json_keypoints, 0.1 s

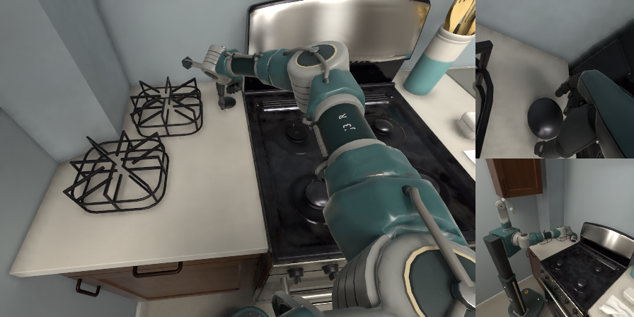R 733 -360 24, 0 0 -100, 67 -74 0, 52, tips 15 1 124, 15 92 125, 6 44 74, -10 40 66, -21 39 60. Base. Head -31 52. Camera 120 -43 554, 53 -31 -79, -51 -86 0
{"arm": {"points": [733.6, -360.1, 143.7, 708.8, -333.1, 23.8, 757.5, -386.5, 23.5], "thumb": [14.7, 0.7, 124.2], "index": [14.9, 92.4, 125.1], "middle": [6.2, 43.6, 73.8], "ring": [-9.7, 40.0, 65.6], "little": [-21.4, 39.0, 59.6]}, "base": [0.0, 0.0, 0.000], "head": [-0.537, 0.908]}

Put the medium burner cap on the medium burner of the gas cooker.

{"arm": {"points": [732.6, -359.7, 134.5, 710.0, -335.0, 14.6, 754.5, -383.9, 14.4], "thumb": [14.7, 6.7, 124.2], "index": [14.9, 86.4, 125.1], "middle": [6.2, 44.3, 73.2], "ring": [-9.7, 40.3, 65.6], "little": [-20.9, 39.0, 59.0]}, "base": [0.0, 0.3, 0.000]}
